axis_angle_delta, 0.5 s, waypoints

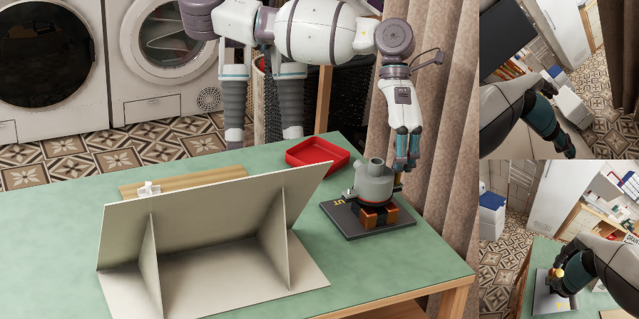R 851 159 140, 0 1 -100, 99 -14 0, 21, tips 21 37 154, 34 77 155, 9 78 154. L 572 777 198, 0 0 -100, -100 0 0, 119, tips 21 13 152, 30 -130 154, 6 -130 154. Camera 2231 -368 1035, -84 11 -53, 12 99 2

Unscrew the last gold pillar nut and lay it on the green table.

right position: -0.1 -0.2 -0.1; rotation: -0.02 -0.01 1.00 42.7; gripper: 0.2; thumb: 0.3 2.5 -0.9; index: -0.2 -1.2 -0.4; middle: 0.0 -1.1 -0.5
left position: 0.0 -0.1 0.1
